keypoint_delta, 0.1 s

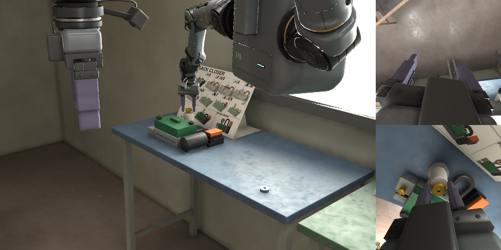R 7 610 1957, 0 100 0, 100 0 -10, 41. L -152 197 620, 0 100 0, -31 0 95, 94. Base. Camera 1550, 0 33 94, 100 -1 0

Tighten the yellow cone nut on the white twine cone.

R500500500540500496461500504 L500500500 B500500500
